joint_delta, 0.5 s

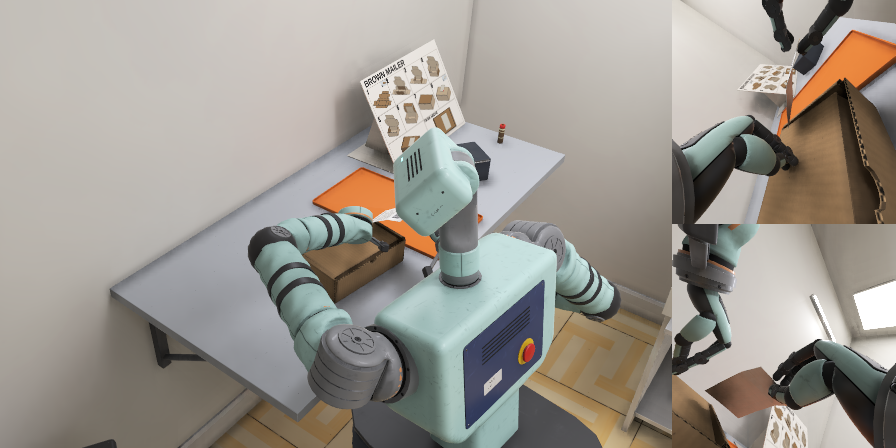R joints -16 44 -6 138 -59 -47 110, 427 -336 147, 93 -16 -32, 31 -5 95, 6, tips 14 31 103, 18 48 104, 4 49 104. L joints 107 7 -95 75 50 -44 78, 513 -245 85, 33 -14 -93, -51 81 -30, 0, tips 11 -46 100, 17 -35 102, 3 -40 104. Torso joints 206. Base. Camera -404 751 1098, 57 -58 -59, -71 -71 0

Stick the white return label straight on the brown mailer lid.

R501500500499501500500499t500500500i500500500m500500500 L503503499560477447568500t506476483i497516489m502511493 B500500500
